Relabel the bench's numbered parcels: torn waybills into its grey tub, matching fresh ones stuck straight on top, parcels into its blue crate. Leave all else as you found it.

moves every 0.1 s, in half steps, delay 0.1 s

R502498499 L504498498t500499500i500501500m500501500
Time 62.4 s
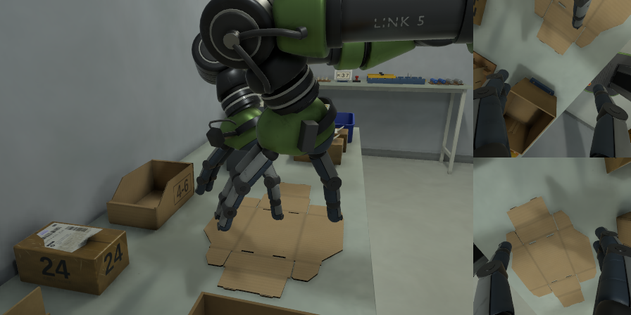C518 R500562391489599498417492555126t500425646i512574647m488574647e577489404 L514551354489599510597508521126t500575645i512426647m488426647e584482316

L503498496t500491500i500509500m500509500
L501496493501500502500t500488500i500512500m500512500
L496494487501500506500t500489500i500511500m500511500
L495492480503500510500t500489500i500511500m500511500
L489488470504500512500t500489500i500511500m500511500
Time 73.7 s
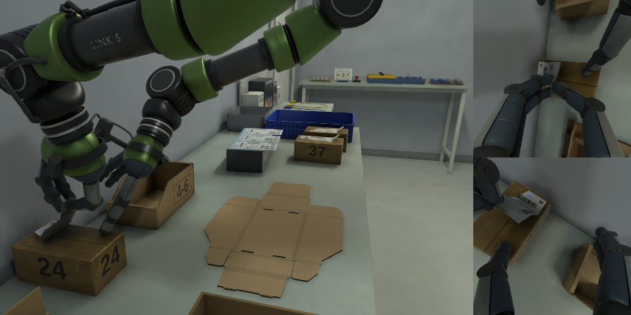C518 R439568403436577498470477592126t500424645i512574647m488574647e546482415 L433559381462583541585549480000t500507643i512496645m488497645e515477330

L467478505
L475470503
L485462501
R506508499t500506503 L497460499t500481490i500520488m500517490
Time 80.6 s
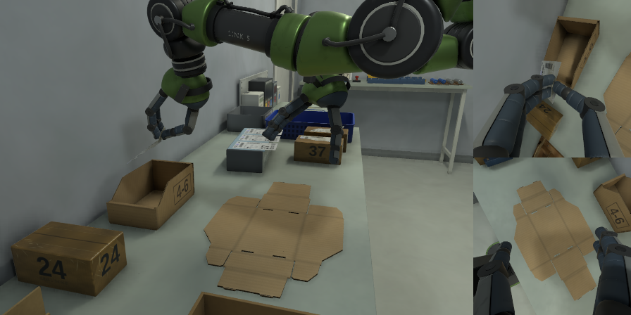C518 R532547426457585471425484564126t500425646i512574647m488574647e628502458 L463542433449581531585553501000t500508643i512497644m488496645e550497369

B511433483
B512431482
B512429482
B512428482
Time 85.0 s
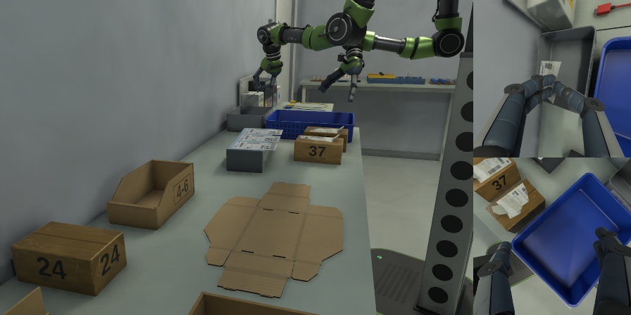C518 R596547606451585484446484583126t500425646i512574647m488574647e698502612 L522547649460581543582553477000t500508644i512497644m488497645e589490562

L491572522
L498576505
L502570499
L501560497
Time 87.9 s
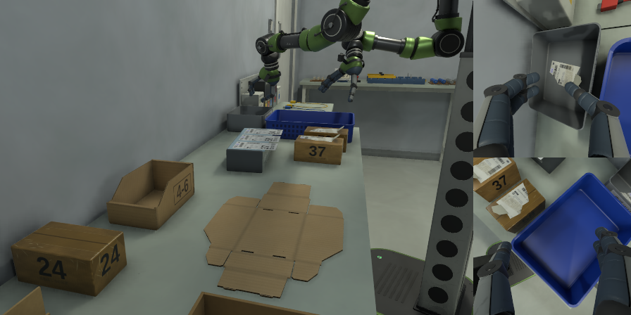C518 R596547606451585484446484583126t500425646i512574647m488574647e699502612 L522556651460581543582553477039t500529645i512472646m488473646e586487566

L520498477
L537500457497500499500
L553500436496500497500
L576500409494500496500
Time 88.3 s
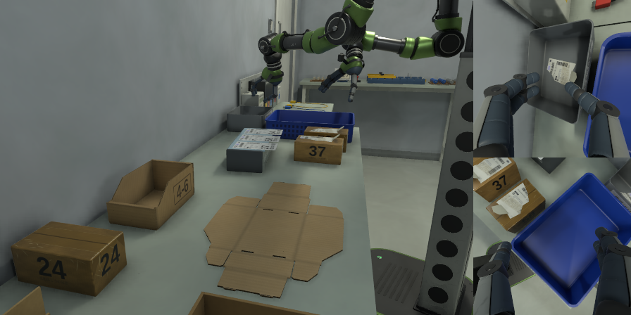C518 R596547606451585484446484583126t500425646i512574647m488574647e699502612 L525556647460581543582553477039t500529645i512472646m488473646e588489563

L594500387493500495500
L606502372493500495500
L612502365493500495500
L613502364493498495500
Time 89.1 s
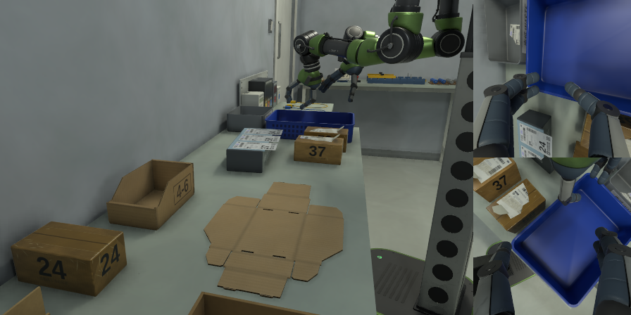C518 R596547606451585484446484583126t500425646i512574647m488574647e698502612 L560557606465587536585545474039t500529645i512472646m488473646e619503527

R501500497 L613502364491500495500
R496508488 L612502365491500495500
R491520478 L609502368493500495500
R482536460 L600500382493500495500
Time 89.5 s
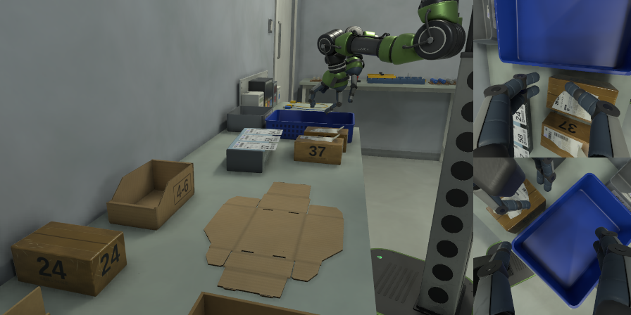C518 R595548605451585484446484583126t500425646i512574647m488574647e698502612 L579557583468589532586541472039t500529645i512472646m488473646e636499507

R476546447 L584500399
R476546447 L563500424496500496500
R481536458500500500500 L543502447496500497500
R489522474 L524502472
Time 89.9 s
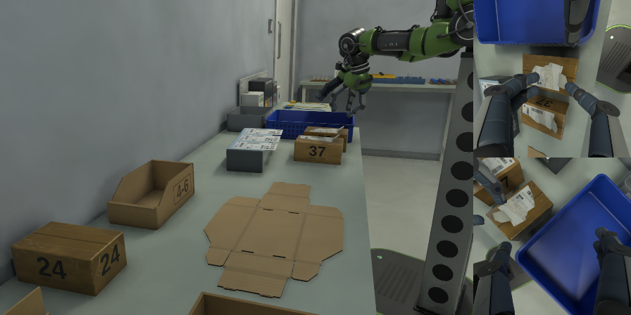C518 R592555597451586484446484583126t500425646i512574647m488574647e696502613 L593557566470591529588538471039t500529645i512472646m488473646e651490492

hold
R498502496500500500500
hold
R501500502
hold
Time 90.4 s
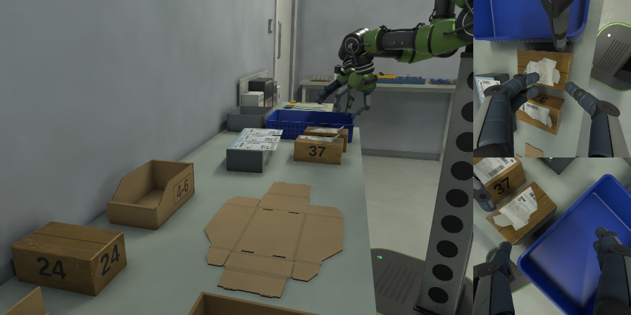C518 R591557595451586484446484583126t500425646i512574647m488574647e695502614 L595558564470591528588538470039t500529645i512472646m488473646e653488490

L502498499
hold
R501500502
hold
hold
R500500500
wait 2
R492508488 L501518502t500496500i500505500m500504500
R484520477 L501536502500498500500
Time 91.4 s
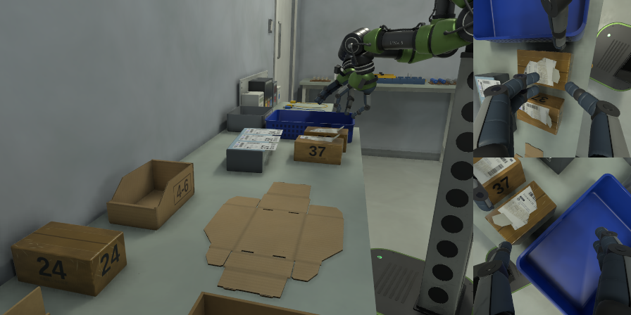C518 R590557595451586484446484583126t500425646i512574647m488574647e694502614 L595557563470591528588538470039t500529645i512472646m488473646e653488489

R475534468 L499552503t500496500m500504500
R474544466 L499554503t500496500i500505500m500504500
R481548471 L499546503t500496500i500504500m500504500
R489548478 L497536504t500496500i500504500m500504500
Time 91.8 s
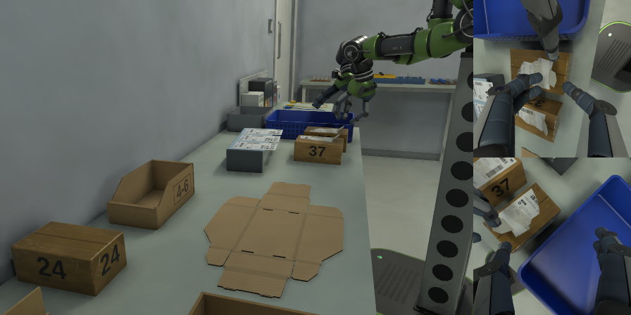C518 R587562591451586485446484583126t500425646i512574647m488574647e691503614 L595564564470591528588538471030t500524645i512478646m488477646e652489490

R496546488 L493526504t500496500i500504500m500504500
R499544494 L487516504t500496500i500504500m500504500
R501530497 L481508507t500496500i500504500m500504500
R503520501 L478502509t500496500i500505500m500504500
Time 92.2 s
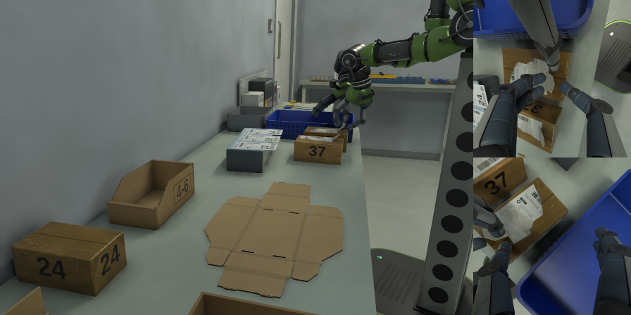C518 R585570588451586484446484583126t500424645i512574647m488574647e688503614 L594570564470591528588538471020t500519645i512482646m488482646e651490492

L478500506t500496500m500504500
L482498504t500501500i500505500m500504500
Rt500503501 Li500505500m500504500
Li500505500m500504500
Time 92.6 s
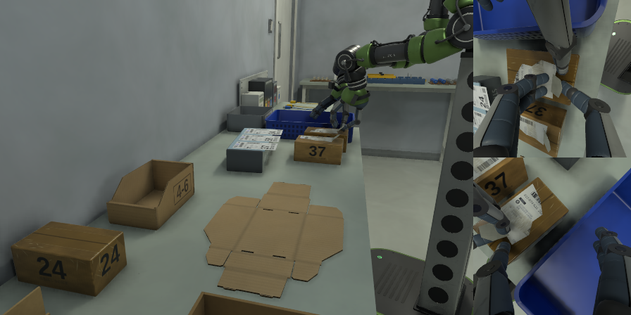C518 R585571588452586482446487583126t500423645i512574647m488574647e687503614 L590570566470591528588538471014t500518646i512487646m488486646e650492496

Li500505500m500504500
Rt500503501 L498498501t500499499i500505500m500504500
Rt500504502 Li500504500m500504500
Li500503500m500504500
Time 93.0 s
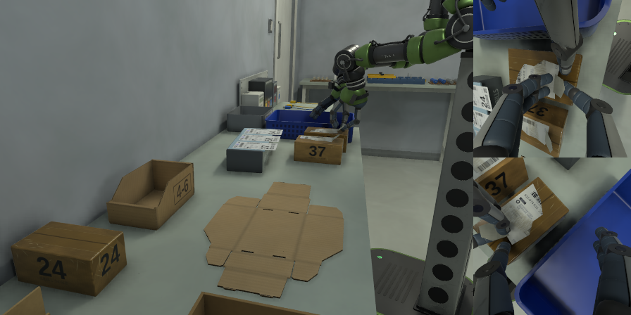C518 R585571588452586482446487583126t500424645i512574647m488574647e686503614 L590570566470591528588538471012t500521646i512493647m488491646e650492497

Lt500499500i500501500m500502500
L500496500t500492497i500505497m500503498
Rt500505502 L496486502t500482493i500511494m500510495
L492472502t500474487i500518490m500516491
L482464504t500477488i500515491m500515491
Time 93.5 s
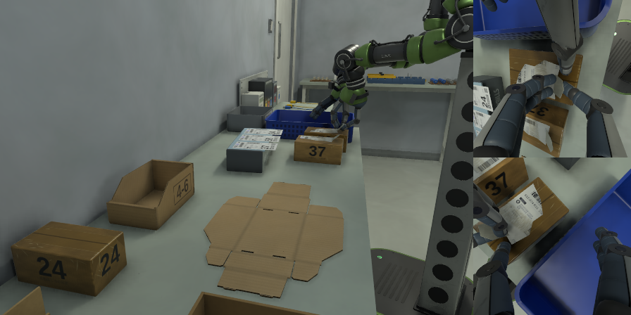C518 R585571588452586481446488583126t500424645i512574647m488574647e686503614 L589569566470591528588538471001t500516644i512500644m488497644e650492497

L475462508t500480490i500517491m500513493
Rt500506502 L477458507
Rt500507503 L480456505i500518490
L478460506i500520488m500513493
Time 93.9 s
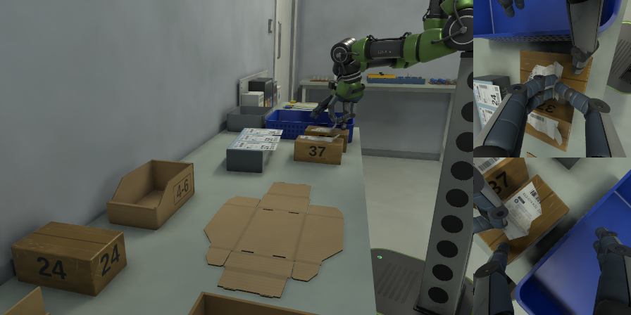C518 R585571588452586481445488583126t500423644i512574647m488574647e686503614 L586564567470591528588538471000t500512642i512500645m488500643e650493499

Rt500507503 L475470508
L470478511500500504500
Rt500507503 L470482511502500508500
Rt500508503 L471482510504500512500
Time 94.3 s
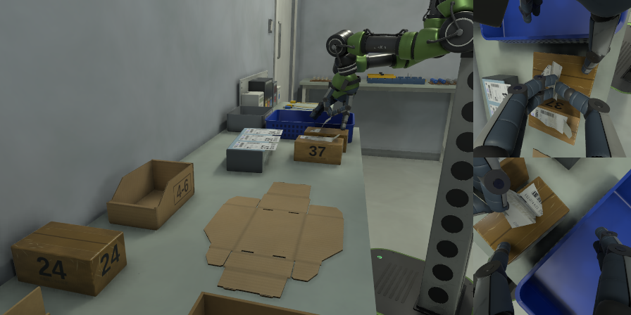C518 R585571588452586481446488583126t500424645i512574647m488574647e686503614 L582558569470591528588538471000t500512642i512500645m488500643e648495502

L478474506504500513500
L489466501504500513500
R503508501t500509504 L497456499504500513500
R504484504 L505452497504500513500m500515492
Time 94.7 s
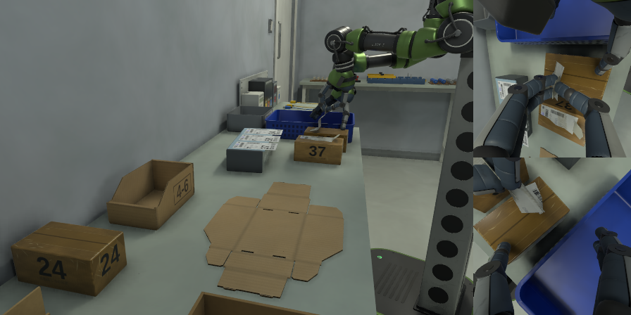C518 R585571587452586481446488583126t500424645i512574647m488574647e686503614 L577554570463588530585545472000t500511642i512501644m488499644e648495502

R505454511 L510450497505500515500
R511428523t500507503 L513452496505500515500
R518416531t500498499 L513458496504500513500
R520438528t500494498 L512472496t500482492m500515491
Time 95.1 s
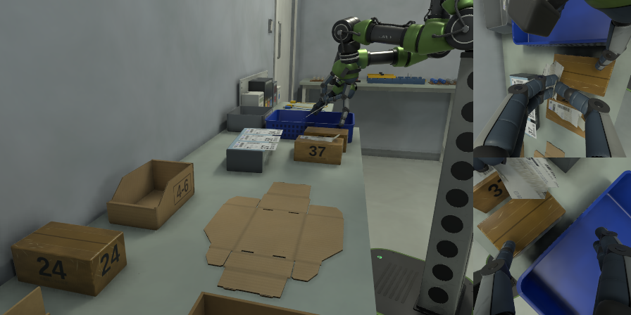C518 R586565589451586483446485583125t500431648i512574647m488574647e689503614 L578546570456584533581552473000t500512642i512501644m488499644e651492497

Rt500494497
L503496501501500502500
hold
hold
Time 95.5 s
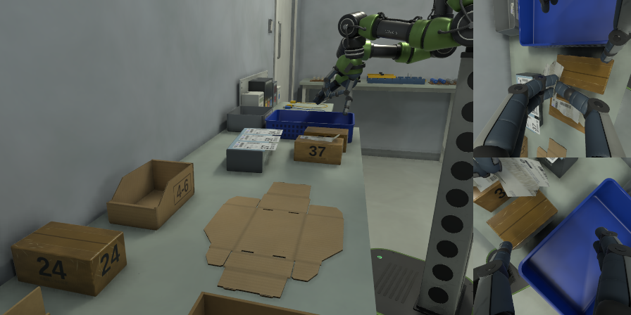C518 R588557593451586484446484583126t500426646i512574647m488574647e692503614 L580542569453582533579556474000t500512642i512501644m488499644e652491494

Li500520487
L502500499
R503500501
R510500511
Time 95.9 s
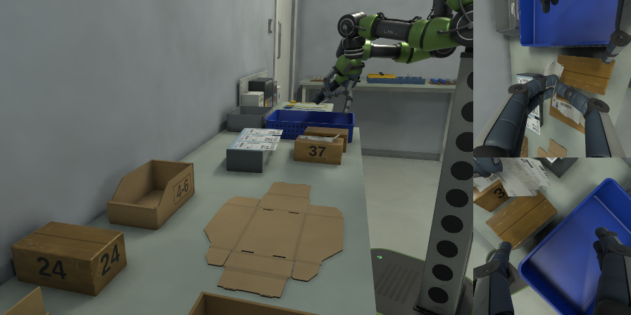C518 R588557593451586484446484583126t500425645i512574647m488574647e692502614 L579543569453582534579556474000t500512642i512501644m488499644e652491494

R519500524 L501500502
R536498547 L493500512
R552498564 L482502527
R562500576 L466502553
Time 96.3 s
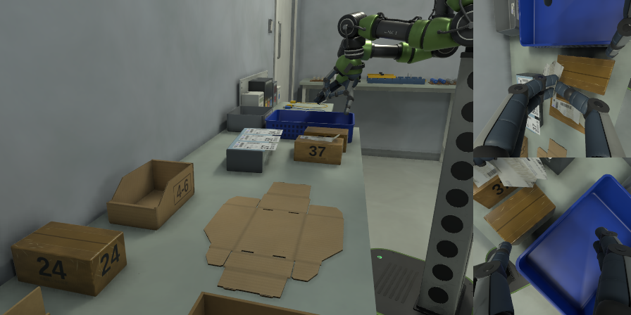C518 R591557596451586484446484583126t500425645i512574647m488574647e695502614 L579543570453582534579556474000t500512642i512501644m488499644e652491494

R563500578 L450504576
R553500567 L431506603499498498500
R538500550 L413506623
R522502527 L403504637499498498500
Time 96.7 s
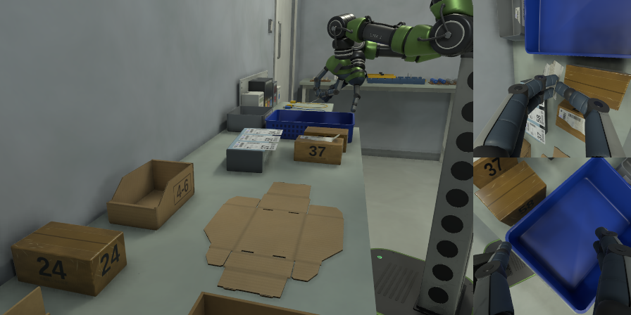C518 R601557609450585484446484583126t500425645i512574647m488574647e702501610 L572543581453582533579556474000t500512642i512501644m488499644e641497503

R508500512 L399504643
L400502645499498498500
L402502644
L403502643
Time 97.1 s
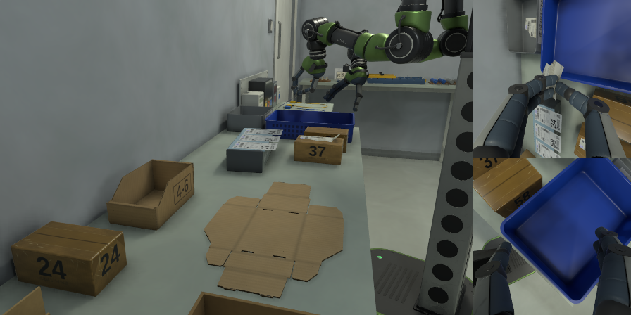C518 R603557612451586484446484583126t500425645i512574647m488574647e703501609 L555545605454583532580555475000t500512642i512501644m488499644e621503525

L403504642500498500500
L404506641
L405506638502498499500
R502500499 L412510628501498497500
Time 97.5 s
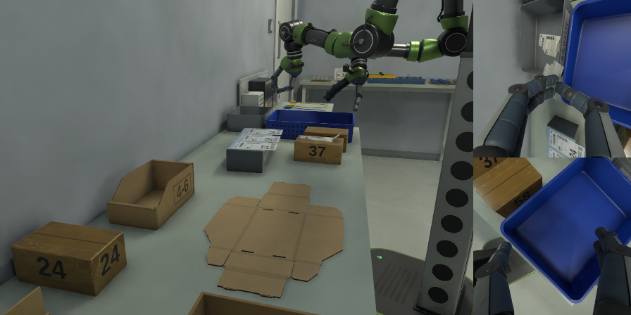C518 R603557612451586485446484583126t500425645i512574647m488574647e703501609 L538546629454583531581554476000t500512642i512501644m488499644e603498548

L422516612
L439530588t500483492i500521486m500516490
L457544561
L477562534
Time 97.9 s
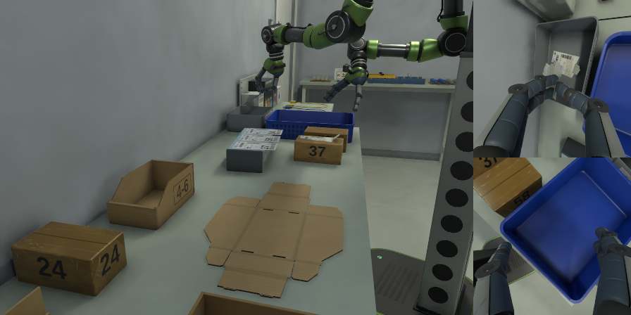C518 R603557613451586484446484583126t500425645i512574647m488574647e703501609 L524549650454584530582553476000t500512642i512501644m488499644e588487568

L490574512
L500574500
L501562497
L503546496
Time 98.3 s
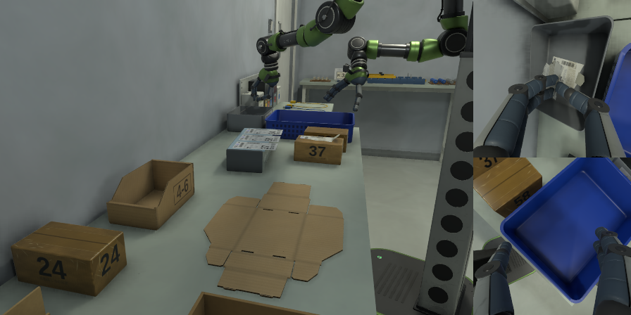C518 R603557613451586484446484583126t500425645i512574647m488574647e703501609 L520560654454584531581553476000t500512642i512501644m488499644e582480575

L501532497
L503518496
hold
hold
